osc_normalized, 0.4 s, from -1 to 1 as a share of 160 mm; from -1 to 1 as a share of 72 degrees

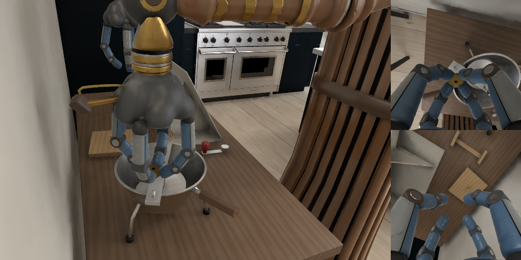R 620 -302 278, 0 0 -100, 95 -32 0, 50, tips 0 -35 179, 34 0 179, 0 35 179, -34 0 179. L 704 140 206, 0 1 -100, 79 -62 0, 21, tips 0 21 176, 20 0 175, 0 -20 175, -20 0 175. Camera 841 540 508, -42 -78 -47, -89 45 6

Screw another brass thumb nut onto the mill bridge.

[0.000, 0.000, 0.000, 0.000, 0.000, 0.000, 0.49, 0.000, 0.000, 0.000, 0.000, 0.000, 0.000, 0.000, 0.000, 0.000, 0.000, 0.000, 0.000, -0.004, 0.008, -0.093, -0.006, 0.003, 0.001, 0.94, 0.000, 0.000, 0.000, 0.000, 0.000, 0.000, 0.000, 0.000, 0.000, 0.000, 0.000, 0.000]
